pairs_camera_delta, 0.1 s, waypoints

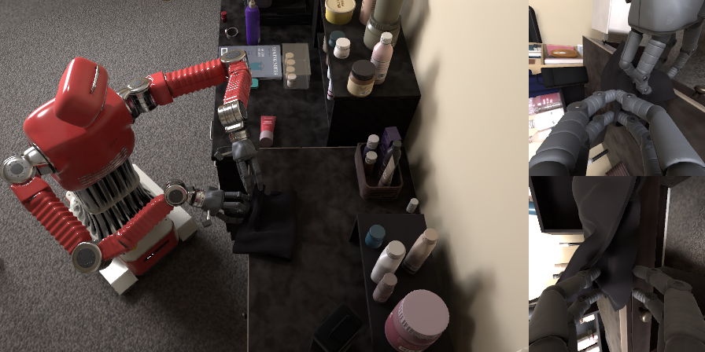R -60 114 1484, 91 27 30, -40 50 77, 46, tips 18 -31 146, 18 31 146, -18 31 147, -18 -31 146. L -33 34 1416, 27 96 4, -18 1 98, 0, tips 19 3 147, 18 -6 148, -18 -9 148, -18 6 148. Camera 1300, 0 -56 -83

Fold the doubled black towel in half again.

R: position x=-2 y=-3 z=-3 rotation rx=+0.0 ry=-1.4 rz=-1.9 grip=-15 thumb thumb_x=+0 thumb_y=+9 thumb_z=+0 index index_x=+0 index_y=-8 index_z=+0 middle middle_x=+0 middle_y=-8 middle_z=+0 ring ring_x=+0 ring_y=+9 ring_z=+0 | L: position x=+0 y=+0 z=+0 rotation rx=+0.5 ry=-0.4 rz=-0.3 thumb thumb_x=+0 thumb_y=-25 thumb_z=-16 index index_x=+0 index_y=+38 index_z=-27 middle middle_x=+0 middle_y=+40 middle_z=-27 ring ring_x=+0 ring_y=-38 ring_z=-27
